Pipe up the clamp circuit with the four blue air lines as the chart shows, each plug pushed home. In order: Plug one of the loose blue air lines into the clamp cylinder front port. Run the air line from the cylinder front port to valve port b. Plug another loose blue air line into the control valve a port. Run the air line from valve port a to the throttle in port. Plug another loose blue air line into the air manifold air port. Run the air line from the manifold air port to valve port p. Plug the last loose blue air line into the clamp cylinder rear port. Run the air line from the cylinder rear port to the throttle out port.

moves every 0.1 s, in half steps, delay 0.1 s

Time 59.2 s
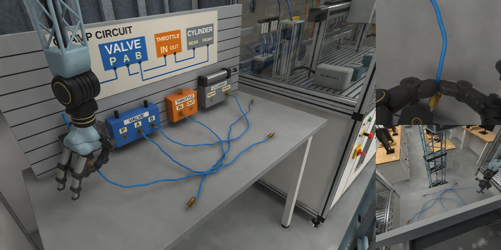C530 R421614388488599506446499416000t500487657i530594676m500509661r470595676e448431378

R464530535504534499500
R474520526502528501500
R487508514502516501500
hold
Rt500507496m500487492
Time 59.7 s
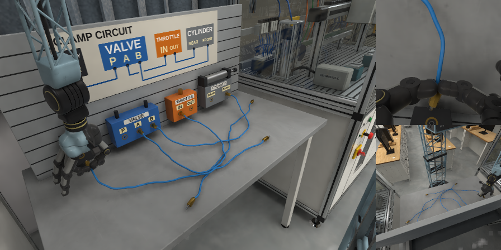C530 R414620395490599511427500431000t500487657i530594676m500509661r470595676e446440372

Rt500505498i500499500m500491495r500499501
Rt500504498m500492495
R498500501
R490498509i500501500
R480496518
